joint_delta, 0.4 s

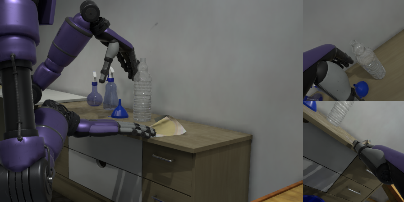R joints -5 24 -50 130 -49 -79 66, 527 -190 656, 41 -9 -91, 88 -20 42, 52, tips 97 182 130, 47 251 169, 7 269 177, -31 254 170, -70 215 149. L joints 47 -1 -30 111 2 -116 30, 758 84 952, 0 0 -100, -100 0 0, 168, tips 26 18 216, 37 -182 218, 7 -183 219, -22 -184 213, -49 -181 180. Torso joints 405. Camera -409 -1448 1123, 66 74 -14, 75 -66 2

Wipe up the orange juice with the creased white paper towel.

R514467483486503484480498t500500500i499499501m502497503r500500500l500501501 L500500500500500500500500
